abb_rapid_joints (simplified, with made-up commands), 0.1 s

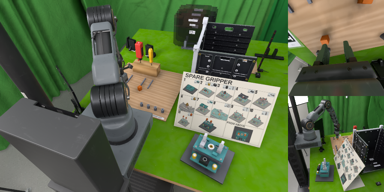R joints -29 51 107 0 22 40, 433 204 78, 0 0 -100, -19 -98 0, 41. Torso joints 592. Base. Camera -291 -300 851, 63 31 -71, 37 -93 -7
MoveAbsJ [-28.8,51.0,106.9,-0.5,22.1,40.1], v10, fine, tool0;
g_MoveTo 41.4;
Set_torso [592.1];
Set_base [0.0,0.0,0.0];

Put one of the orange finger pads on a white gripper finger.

MoveAbsJ [-31.7,54.7,100.4,-0.4,25.0,42.4], v300, fine, tool0;
